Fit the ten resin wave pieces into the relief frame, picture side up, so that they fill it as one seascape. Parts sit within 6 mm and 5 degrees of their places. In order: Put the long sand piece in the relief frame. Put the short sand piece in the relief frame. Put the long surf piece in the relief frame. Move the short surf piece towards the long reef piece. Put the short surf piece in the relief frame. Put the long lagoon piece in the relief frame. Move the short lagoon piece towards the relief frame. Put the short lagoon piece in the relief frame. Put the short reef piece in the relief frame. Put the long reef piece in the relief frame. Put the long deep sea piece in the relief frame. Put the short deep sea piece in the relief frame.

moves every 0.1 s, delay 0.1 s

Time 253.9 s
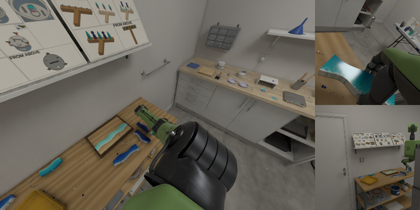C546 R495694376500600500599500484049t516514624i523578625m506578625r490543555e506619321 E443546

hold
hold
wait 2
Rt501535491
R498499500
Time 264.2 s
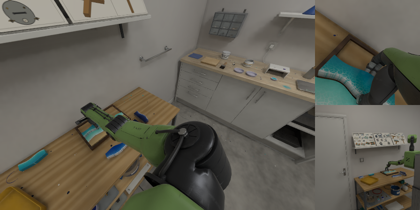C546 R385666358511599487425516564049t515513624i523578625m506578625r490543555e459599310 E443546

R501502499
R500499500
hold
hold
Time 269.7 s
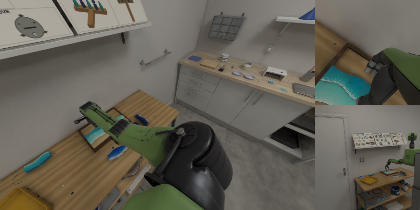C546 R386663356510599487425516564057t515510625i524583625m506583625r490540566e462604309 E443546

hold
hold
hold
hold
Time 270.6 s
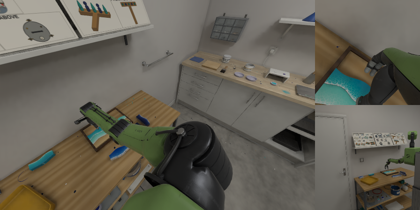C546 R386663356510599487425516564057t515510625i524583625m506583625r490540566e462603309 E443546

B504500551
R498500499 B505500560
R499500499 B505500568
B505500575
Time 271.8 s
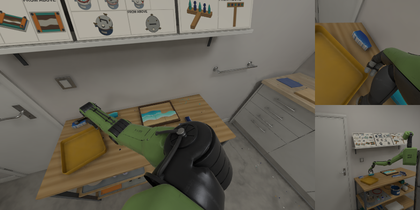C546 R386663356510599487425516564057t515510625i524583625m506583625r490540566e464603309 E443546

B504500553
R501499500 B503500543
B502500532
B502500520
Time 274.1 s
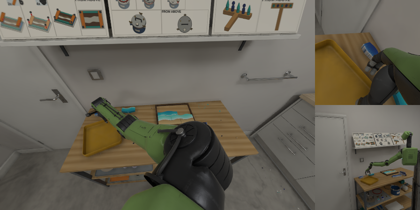C546 R399665374508599489438514577064t515507625i524587625m507586625r490540566e468604316 E443546

R534502537504511501500
R534500536504511501500
R534500536503511501500
R534501535503511501500
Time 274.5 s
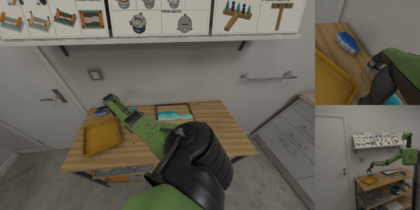C546 R413666389505600492451509587064t515507625i524587625m507586625r490540566e475604322 E443546

R534500534504511501500
R534498531504510502500
R532497528504509502500
R529497524503508501500
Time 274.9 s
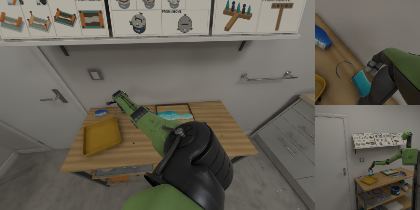C546 R426666403503600496464504593064t515507625i524587625m507586625r490540566e482603327 E443546

R522497519503506501500
R516497513502504501500
R509499506501502500500
hold
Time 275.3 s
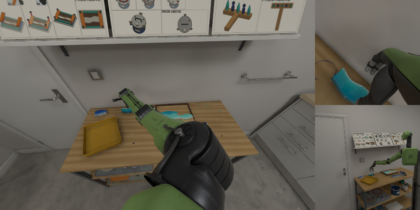C546 R435665411501600500473500596064t515507625i524587625m506586625r490540566e487603330 E443546

hold
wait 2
R500500500
R500504500e500504500
R500512500e500512500
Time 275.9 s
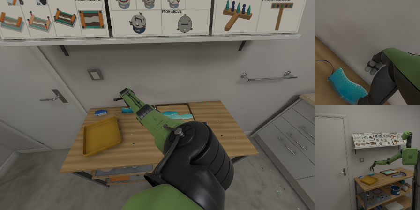C546 R436665412501600500474500596064t515507625i524587625m506586625r490540566e487603331 E443546

R500521500e499519500
R499527500e498521500
R499527500e498522500
R499525500e499522500
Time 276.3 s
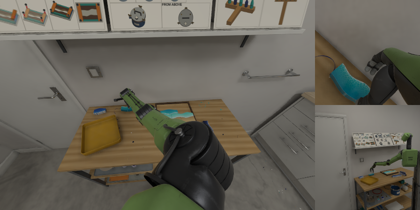C546 R436666412501600500473500596064t515507625i524587625m506586625r490540566e487602331 E443546

R500523500e500523500
R500520500e501524500
R500515500e503524499
hold
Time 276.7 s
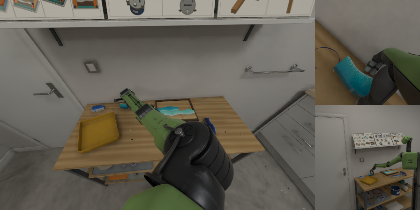C546 R436666412501600500473500596064t515507625i524587625m507586625r490540566e487602331 E443546

hold
hold
hold
hold
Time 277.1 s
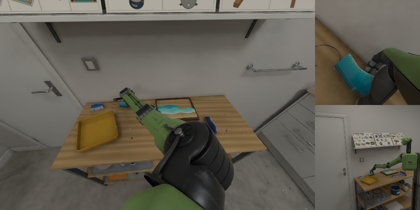C546 R436664412501600500474500596064t515507625i524587625m507586625r490540566e487602331 E443546

Rt500505500i500494500m500494500
Rt500512500i500488500m500488500
Ri500488500m500488500
Rt500510500i500489500m500496500
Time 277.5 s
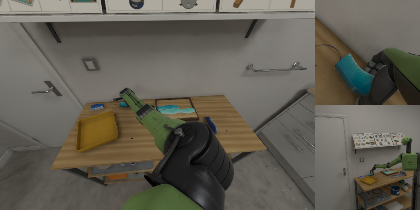C546 R436665412501600500473500596053t515512625i524580626m506581625r490540566e487602331 E443546

Rt500499500i500499500
Rt501515497i499493498m500492498r500500498
Rt503531492i498486496m499484495r500500497
Rt504539487i498481495m499481493r500500497
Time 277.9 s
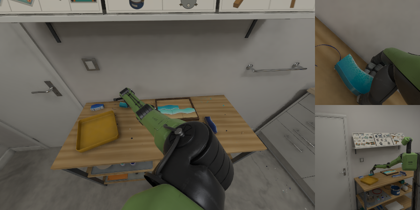C546 R436665412501600500473500596044t515516624i524574625m507576625r490541565e487602331 E443546

Rm499481494r500500497
Rt503539487i498479495m499479494r500500497
Rr500500497
Rm500479493r500500497
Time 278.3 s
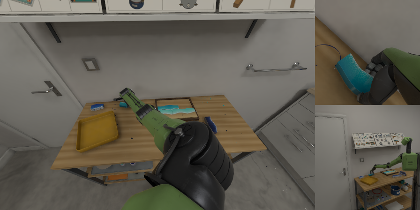C546 R436665412501600500473500596042t515517624i523574625m506576625r490541561e487602331 E443546

hold
Rm500480493r500501497
Rt502538487i499480495
hold
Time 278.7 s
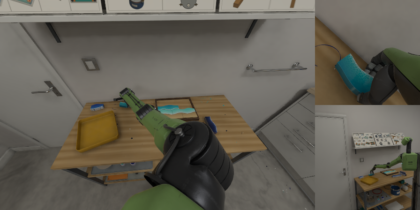C546 R436665412501600500473500596042t515517624i523574625m507575625r490541557e487602331 E443546

Rt502537488i498481495m499481493r500501499
hold
hold
hold
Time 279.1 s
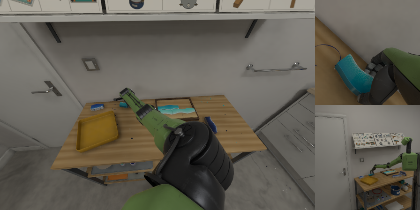C546 R436665412501600500473500596042t514517624i523574625m506575625r490542556e487602331 E443546

hold
R499499499
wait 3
R500498500
R500493500e500493500
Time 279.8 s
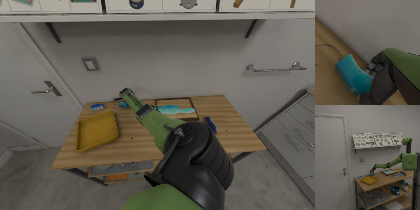C546 R436665412501600500473500596042t515517624i523574625m506575625r490542556e487603331 E443546

R500484500e500484500
R500476500e501478500
R500472499e502478500
R500473499e502479500
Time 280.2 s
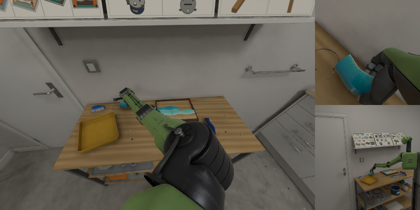C546 R436664412501600500473500596042t515517624i523574625m506575625r490542556e487602331 E443546

R500477500e500478500
R500486500e498479500
hold
hold
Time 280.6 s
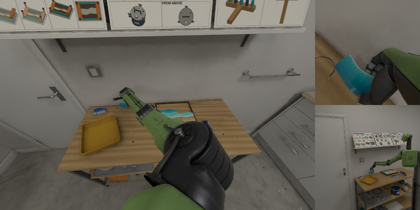C546 R436664412501600500474500596042t515517624i523574625m506575625r490542556e487603331 E443546

hold
hold
hold
R503500500502501502500
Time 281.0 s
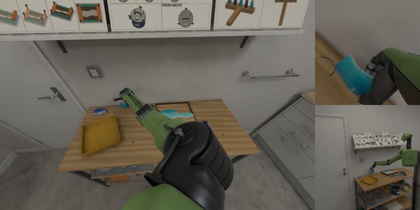C546 R436665412501600500473500596042t514517624i523574625m506575625r490542556e487602331 E443546

R506502501504501503500
R511503500507501504500
R515502500509501506500
R519500498510501507500
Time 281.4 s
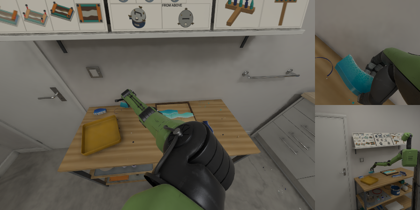C546 R438665412498600506475494597042t515517624i523574625m506575625r490542556e492607329 E443546

R522498496510500507500
R524496493510499506500
R528496491510498506500
R530494488510497506500
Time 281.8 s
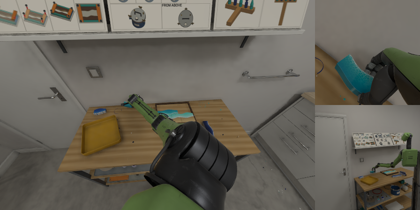C546 R447665411489597519476478595042t514517624i523574625m506575625r490542556e508617324 E443546

R532493486509495505500
R533491484509493504500
R533491482508492503500
R531491479506490502500
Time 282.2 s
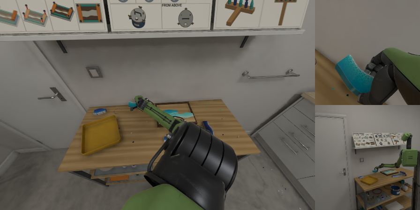C546 R459662407480593531472464589042t514517624i523574625m506575625r490542556e531620321 E443546

R528491477505488501500
R526489475504486499500
R523488475502485498500
R520488475501484496500
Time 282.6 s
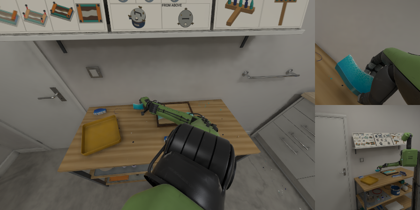C546 R471658398474590535458457580042t514517624i523574625m506575625r490542556e554610321 E443546

R516489476499484495500
R512491479498486495500
R508493484498488495500
R506494486498489495500
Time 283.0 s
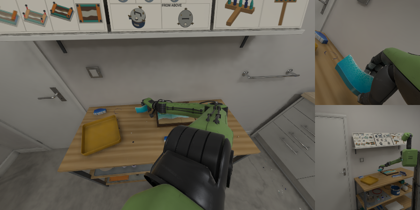C546 R477653388472592528440460569042t514517624i523574625m506575625r490542556e567592327 E443546

R504495486497490495500t504537489m499481494r500501500
R503496486497491494500
R502496486497491494500
R501496487497490494500
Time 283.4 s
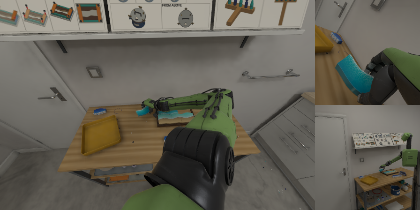C546 R479652382475595521428467561042t515517624i523574625m506575625r490543556e568578332 E443546

R500498487496490494500
R499499487496491494500
R499499487496491493500
R498499487496491493500
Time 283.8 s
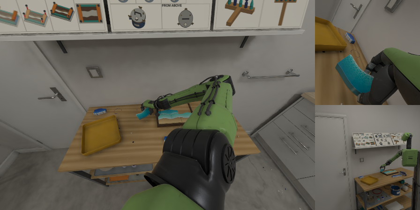C546 R480651376481597514418477552042t515517624i523574625m506575625r490543556e564566338 E443546

R498500486496491493500
R497501486496492493500
R497501487496492493500
R497501489496493493500
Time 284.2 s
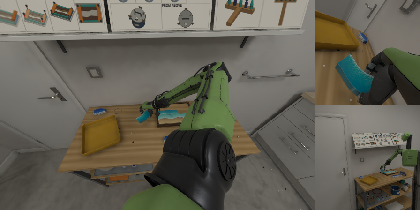C546 R480652371490599506410488542042t515517624i523574625m506575625r490543556e557555344 E443546

R497501490497493494500
R497500492498495495500
R497500494498497497500
hold
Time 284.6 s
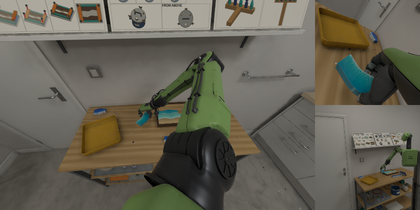C546 R479652366498600501406497534042t515517624i523574625m506575625r490543556e548548347 E443546

R500500499
R500499500t502536489
hold
hold
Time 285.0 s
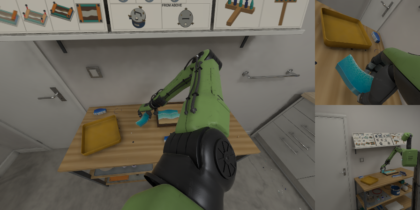C546 R479652366499600500406499533042t515517624i523574625m506575625r490543556e547548348 E443546

R500503499e499503500
R500511499e499510500
R500520500e499518500
R499526501e498523501
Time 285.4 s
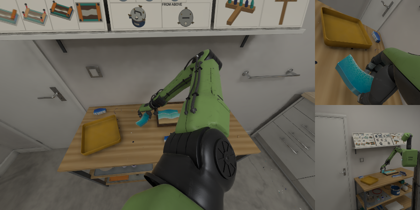C546 R479652365499600500406499533042t514517624i523574625m506575625r490543556e547548348 E443546

R499530501500499500500e498523501
R499529500e499523500
R498527500e499523500
R497526500e500523500
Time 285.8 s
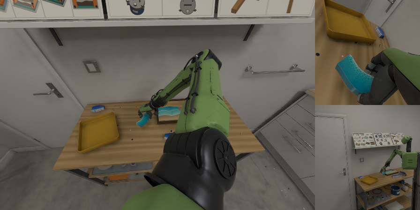C546 R479653365500600500405500532042t514517624i523574625m506575625r490543556e546547348 E443546

R497526500e500523500
R497524500e500523500
R497519501e500522500
R498511500
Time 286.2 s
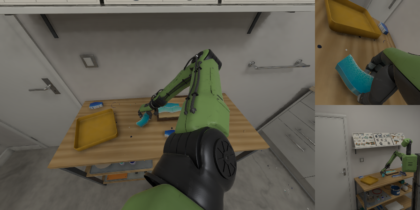C546 R479653365500600500405500532042t514517624i523574625m506575625r490543556e546547348 E443546

R499503500
hold
hold
hold
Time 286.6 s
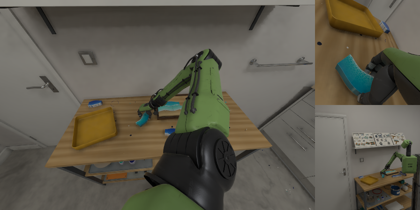C546 R478652366499600500405499532042t514517624i523574625m506575625r490543556e546547348 E443546

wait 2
R500501500
R500502500
R500503500
R499504499
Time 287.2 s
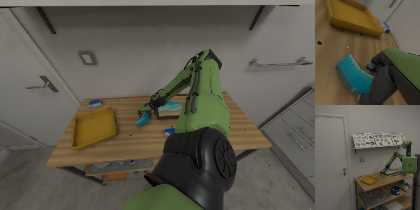C546 R479652366499600500405499532042t514517624i523574625m506575625r490543556e546547348 E443546

R499504499
R499503500
R500502500
R500499500
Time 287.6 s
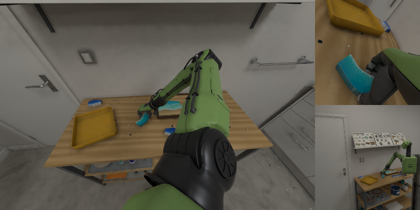C546 R478652365499600500405499532042t514517624i523573625m506575625r490543556e546547348 E443546

hold
hold
hold
hold
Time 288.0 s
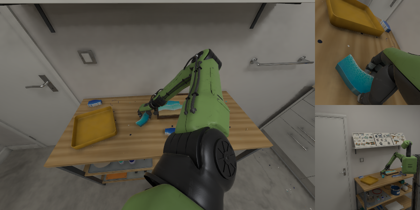C546 R479652365499600500405499532042t514517624i523573625m506575625r490543556e546547348 E443546

R500500499t502533491i499483497m500483495
Rt501515498i499492499m500492498
Rt500499500i500501500m499500500
Rt500498500i500502500m500502500
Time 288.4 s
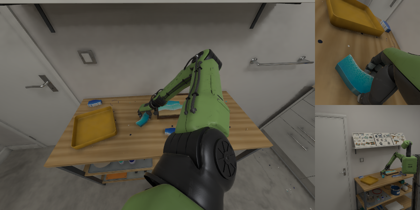C546 R479652365499600500405499532044t514516625i523574626m506576625r490543556e546547348 E443546

Rt500498500i500503500m500503500
Rt500497500i500504500m500504500
Rt501492500i500509500m500508500r500499503
Rt501494500m500506500r500498506
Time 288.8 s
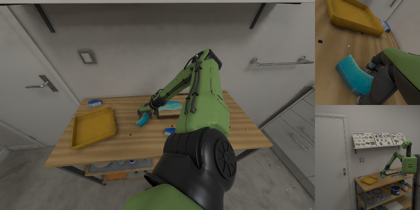C546 R478652365499600500405499532052t514512625i523578626m506580625r490543556e546547348 E443546

Rt501497500r500497507
Rm501501500r500499505
Rt500501500r500499504
hold
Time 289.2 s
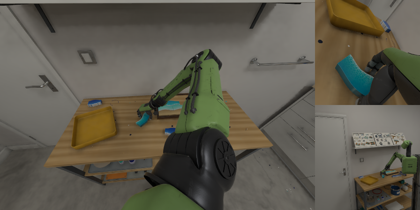C546 R479652365499600500405499532062t515508625i523585626m506585625r490541564e546547348 E443546

hold
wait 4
R499496500
R499491500e499491500
R500485500e500485500
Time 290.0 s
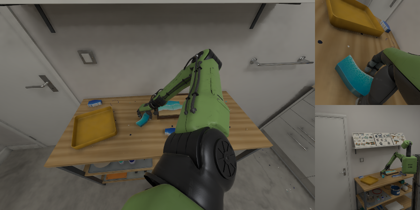C546 R478652365499600500405499532061t515508625i523585626m507585625r490540566e546548348 E443546

R501480499e501481500
R501475499e501477500
R500471499e500476500
R500471500e500476500
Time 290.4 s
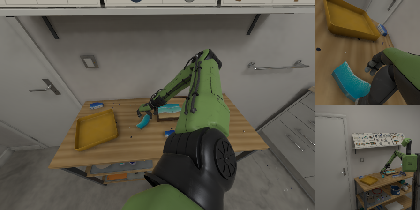C546 R478652365499600500405499532061t515508625i523585626m507585625r490540566e546549348 E443546

R501471500e500476500
R502471499e500476500
R503472499e500477500
R503473499e500477500
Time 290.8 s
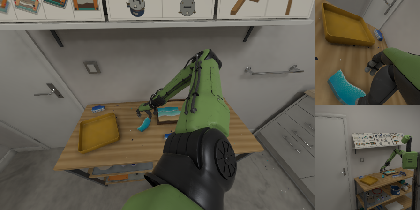C546 R478651366498600500405498532061t515508625i523585626m507585625r490540566e546548348 E443546

R503474499e500477500
R503472499e500476500
R502472499e500476500
R502473499e500476500
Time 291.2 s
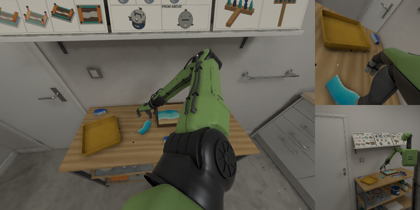C546 R478651366498600500405498532061t515508625i523585626m507585625r490540566e546548348 E443546

R503473498e500476500
R503473498e500477500
R502473499e500476500
R502472499e500476500
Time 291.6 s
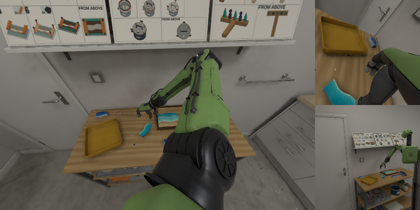C546 R478651366498600500405498532061t515508625i523585626m507585625r490540566e546548348 E443546

R502472499e500476500
R502474499e500477500
R503477499e500477500
R502483499e500481500
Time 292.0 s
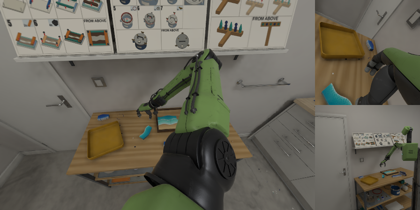C546 R478652366498600500405498532061t515508625i523585626m507585625r490540566e546548348 E443546

R501489500
R500496500
hold
hold
